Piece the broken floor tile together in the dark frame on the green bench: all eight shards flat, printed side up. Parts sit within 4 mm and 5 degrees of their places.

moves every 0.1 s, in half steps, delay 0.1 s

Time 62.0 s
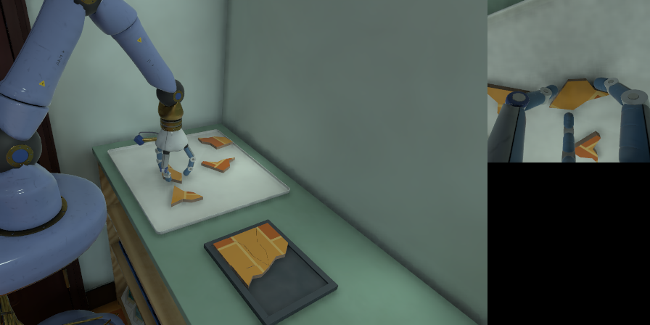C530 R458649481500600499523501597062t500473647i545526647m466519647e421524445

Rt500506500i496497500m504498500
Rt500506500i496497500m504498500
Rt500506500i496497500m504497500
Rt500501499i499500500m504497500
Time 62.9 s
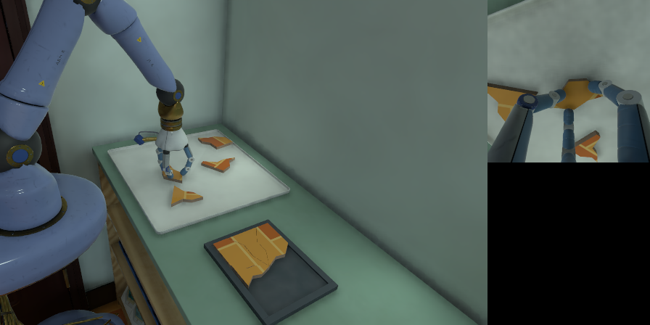C530 R458649481500600499523501597041t500486646i537521646m474515646e421524445

Rt500506497i490494498m510495496
Rt500507497i489494498m511494496
Rt500508496i488493497m512493495
Rt500509496i486492497m513493495
Rt500510495i485491496m514492494
R500500500t500511495i484491496m515491494
Rt500511494i483490495m516491493
R500498500t500512494i482490495m517490493
R500494500t500513493i480489494m518490492
R500490500
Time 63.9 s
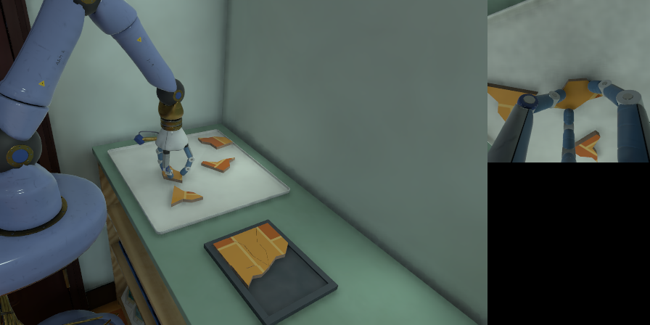C530 R458648481500600499523501597041t500486646i537521646m474515646e421524444

R500486500
R504484492500502500500
R512480478500504500500
R523478460500508500500
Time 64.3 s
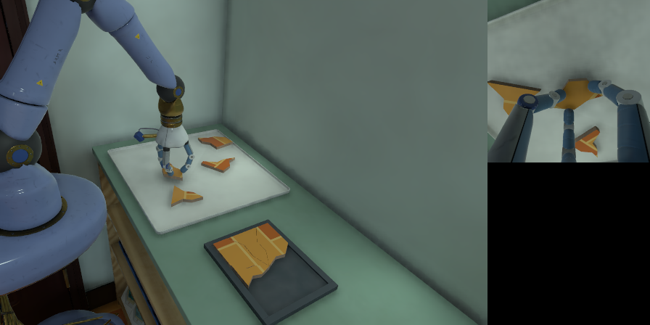C530 R459646480500600499524501597041t500486646i537521646m474515646e419523443

R533476445500510500500
R543478429500514500500
R552482415500516500500
R558488405500518500500
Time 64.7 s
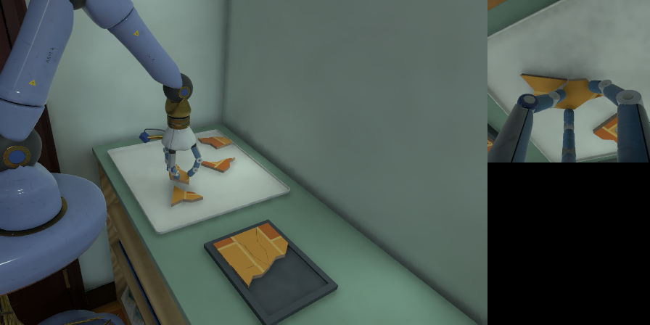C530 R467641467500600499533501595041t500486646i537521646m474515646e419520436

R560496403498518500500
R562500405498518500500
R560500405500518500500
R558498403500518500500
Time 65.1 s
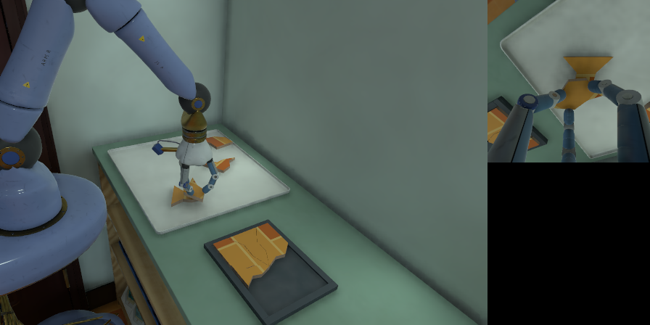C530 R479640447499600499545501589041t500486645i537520646m474515646e424520429

R556498403498518500500
R556498403498518498500
R556498403498518498500
R556498403500518500500
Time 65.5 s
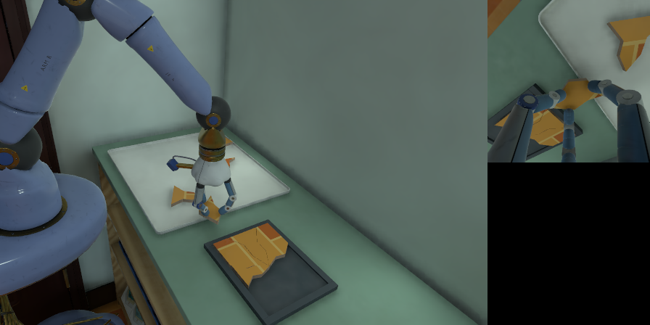C530 R491640426500600499556501583041t500486645i537520646m474515646e430522423

R558500405500518500500
R558500405498518498500
R558500405498518498500
R558500405500518498500
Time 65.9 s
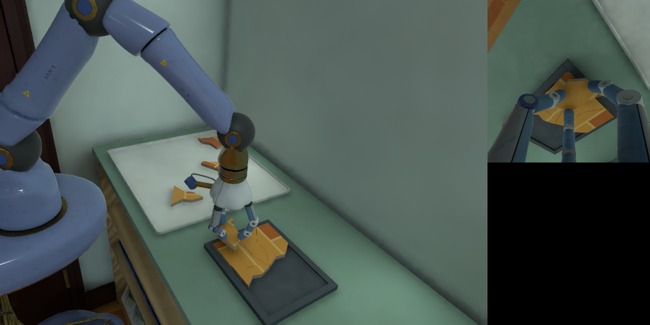C530 R504640405499600499567501574041t500486645i537520646m474515646e439527417

R558502403500518500500
R554502409498518500500e543540471
R547500421498516498500e536538475
R539502437500512498500
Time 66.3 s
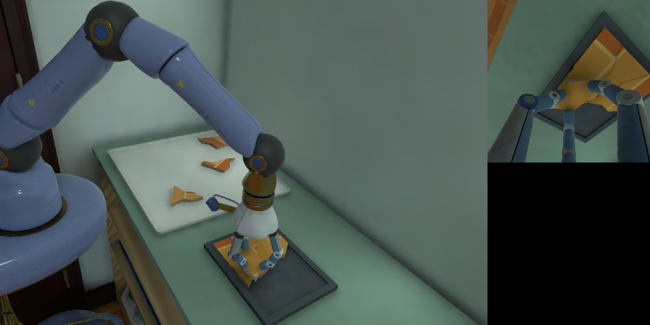C530 R516640385498600499576502565041t500487645i537520646m474515646e449535409

R529506453500508498500
R519510470498506498500
R510512484
R504514494
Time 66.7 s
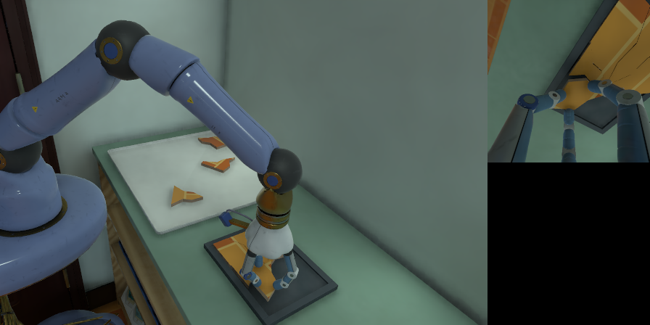C530 R521642376499600499580502560041t500487645i537520646m474515646e454541404

R500512498
R500506500
hold
hold
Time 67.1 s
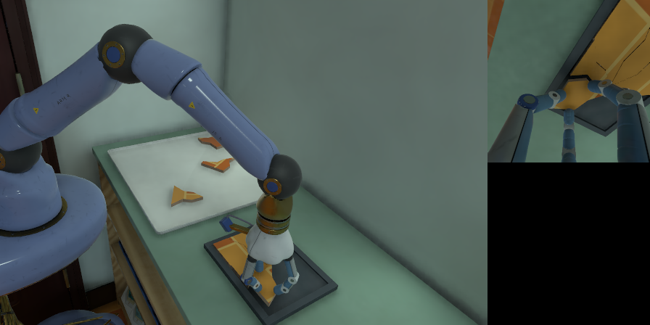C530 R521644376499600499580501560041t500487645i537520646m474515646e455542404

R498500500
hold
R498500500502502500500
R498498500504504498500
R496500500504504498500
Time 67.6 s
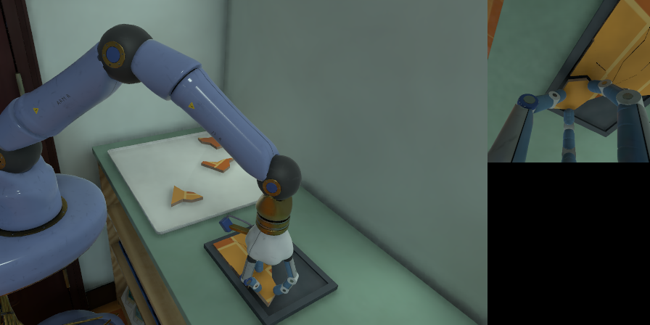C530 R521644376499600500580501560041t500487645i537520646m474515646e455542404

R496504500
R498506500
R500508500
R500510500
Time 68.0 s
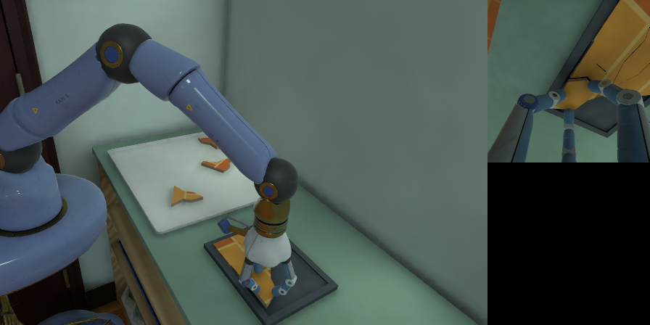C530 R521645376500600501581499558041t500487645i537520646m474515646e455542403

R500510500
R498508502
R494504502
R494502502
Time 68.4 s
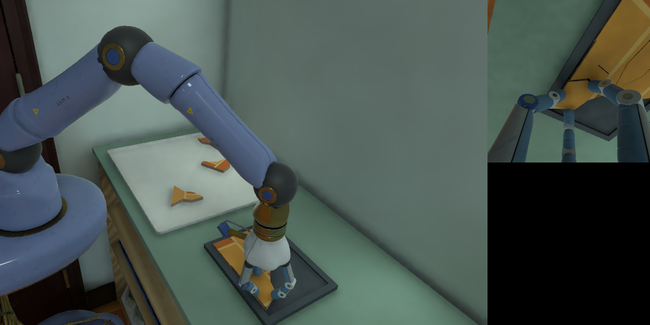C530 R520647376500600501581499558041t500487645i537520646m474515646e455543403

R496502502
R498500502
hold
hold
hold
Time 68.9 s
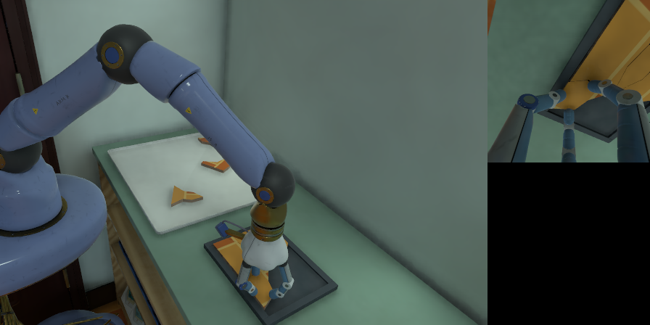C530 R520647376500600501581499558041t500487645i537520646m474515646e455542403

Rt500494499i508505500m494503500
Rt500495498i509505500
Rm495503499
Rt500495501i507504500m494504500
R500500500t500497502i500501500m497502500
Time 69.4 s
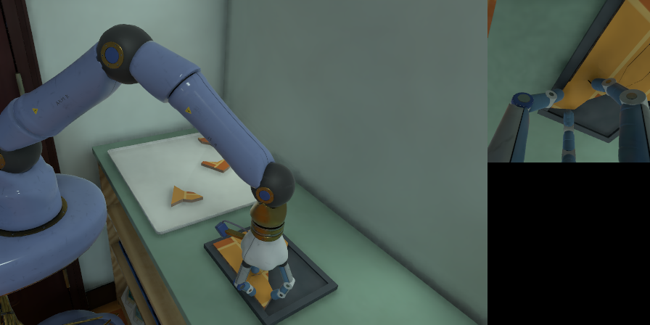C530 R519647376500600501581499558052t500482643i544524646m470517646e455542403

Rt500498503i497499500m498501501
Rm500500501
hold
Ri497499500
Ri498500500
hold
Ri499500501
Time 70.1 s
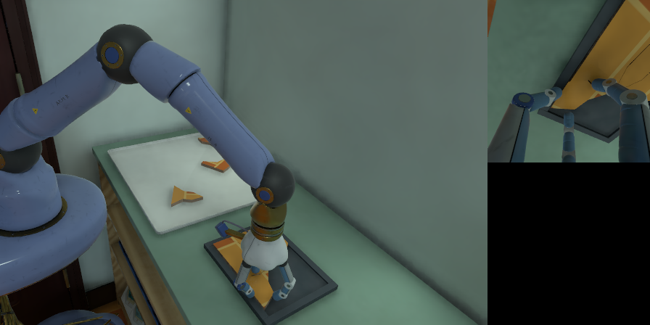C530 R519647376500600501581499558055t500479647i542524646m467519647e455542403

Rt500486500i487493500m502498500
R500496500t500480500i490494500m498501500
R498492502t500478500i496497500m492504500
R494486510500496500500t500481500i509505500m487507500
R488480522500488500500t500482500i516509500m485509500
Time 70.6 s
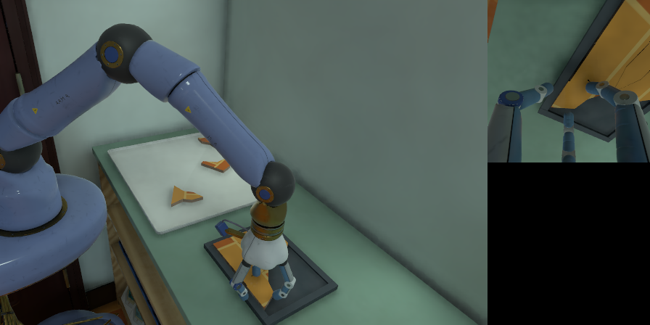C530 R519647376500600501581499558062t500461647i533519647m466520647e455542403

R479474536500480500500t500482500i518511500m484509500
R473472548500474500500t500487500i513508500m488507500
R465474561498468500500
R461480569498464500500
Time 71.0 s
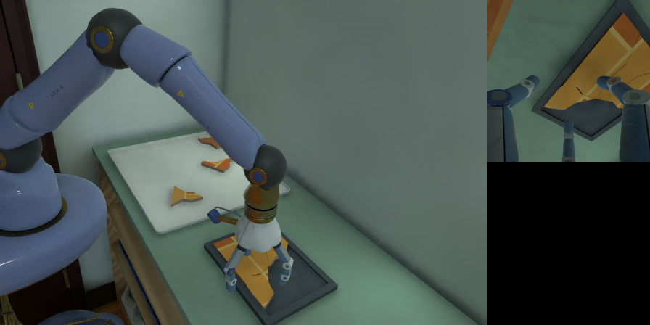C530 R515642383501600501573499569104t500439647i551530647m448530647e450536406

R459488573500462500500
R459496573500462502500
R459500573500462502500
R461500573500460502500
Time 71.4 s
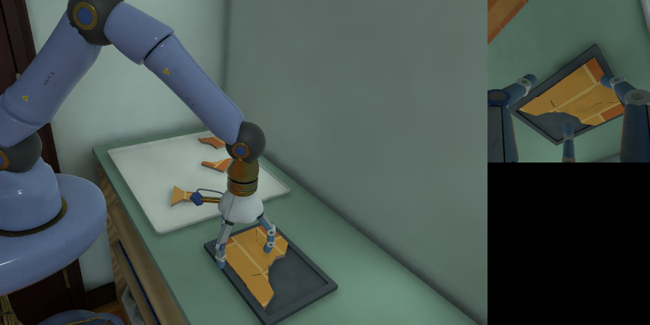C530 R507639399501600500551500586109t500437647i554531647m445531647e441528411

R459498573500460502500
R461500573500462500500
R461500573500462500500
R461500575500462502500
